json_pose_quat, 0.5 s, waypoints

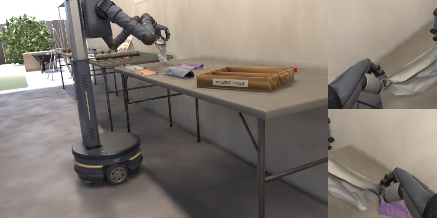R 523 -103 999, 23 4 -97, 97 -10 23, 0, tips 16 44 121, 21 58 125, 4 57 124, -12 54 121, -28 56 110. L 542 104 1000, 23 -9 -97, -97 9 -23, 0, tips 17 -42 122, 21 -58 125, 4 -57 124, -13 -54 122, -28 -55 109. Base. Camera -506 -2321 1086, 39 89 -25, 90 -42 -8
{"right": {"position": [0.523, -0.103, 0.999], "rotation": [0.063, 0.734, 0.669, 0.101], "gripper": 0.000, "thumb": [0.016, 0.044, 0.121], "index": [0.021, 0.058, 0.125], "middle": [0.004, 0.057, 0.124], "ring": [-0.012, 0.054, 0.121], "little": [-0.028, 0.056, 0.110]}, "left": {"position": [0.542, 0.104, 1.000], "rotation": [0.054, -0.664, 0.737, -0.110], "gripper": 0.000, "thumb": [0.017, -0.042, 0.122], "index": [0.021, -0.058, 0.125], "middle": [0.004, -0.057, 0.124], "ring": [-0.013, -0.054, 0.122], "little": [-0.028, -0.055, 0.109]}, "base": [0.000, 0.000, 0.000]}

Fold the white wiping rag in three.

{"right": {"position": [0.523, -0.103, 1.000], "thumb": [0.017, 0.052, 0.118], "index": [0.021, 0.050, 0.123], "middle": [0.004, 0.056, 0.124], "ring": [-0.012, 0.055, 0.121]}, "left": {"position": [0.542, 0.104, 0.999], "thumb": [0.016, -0.052, 0.118], "index": [0.021, -0.050, 0.122], "middle": [0.004, -0.055, 0.124], "little": [-0.028, -0.056, 0.109]}}
